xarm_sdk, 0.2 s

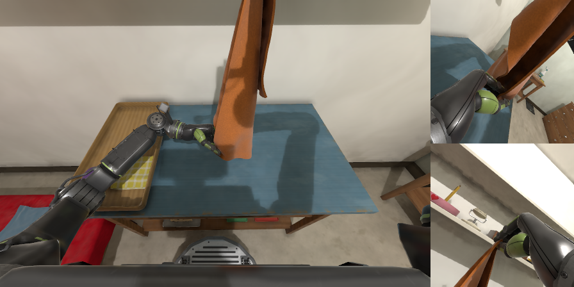R 423 -71 1366, 90 8 -42, 42 4 91, 0, tips 14 42 124, 26 50 126, 5 43 123, -10 43 56, -22 41 51. L 397 -13 921, -75 -61 -23, -63 78 0, 0, tips 16 -39 125, 25 -52 126, 5 -50 125, -10 -43 56, -22 -42 51. Base. Head 0 51. Camera 98 0 1330, 62 0 -78, 0 -100 0
right.set_servo_cartesian([422.8, -70.7, 1366.3, 115.0, 0.1, 95.0])
right.set_gripper_position(0)
right.move_thumb(14.3, 41.9, 124.1)
right.move_index(25.9, 50.0, 125.6)
right.move_middle(5.3, 43.3, 122.8)
right.move_ring(-10.3, 43.1, 55.7)
right.move_little(-21.9, 41.4, 50.7)
left.set_servo_cartesian([396.8, -13.1, 920.6, -179.8, -76.8, -141.0])
left.set_gripper_position(0)
left.move_thumb(16.4, -39.3, 125.2)
left.move_index(24.8, -51.8, 126.1)
left.move_middle(5.2, -50.4, 125.4)
left.move_ring(-10.5, -42.9, 55.8)
left.move_little(-22.0, -41.9, 50.6)
base.move(0.0, 0.0, 0.0)
head.move(0.1, 51.5)

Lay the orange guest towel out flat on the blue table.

right.set_servo_cartesian([422.7, -70.7, 1366.5, 115.0, 0.2, 95.0])
right.move_thumb(17.1, 62.0, 115.5)
right.move_index(20.4, 37.6, 119.8)
right.move_middle(4.9, 38.2, 119.2)
right.move_ring(-10.5, 42.8, 55.7)
right.move_little(-21.4, 41.2, 51.0)
left.set_gripper_position(2)
left.move_thumb(17.4, -63.4, 114.9)
left.move_index(20.8, -39.4, 121.2)
left.move_middle(4.7, -40.4, 119.6)
left.move_ring(-10.2, -42.5, 55.9)
left.move_little(-21.3, -41.1, 51.3)
base.move(0.0, 0.2, 0.0)
head.move(0.1, 51.4)
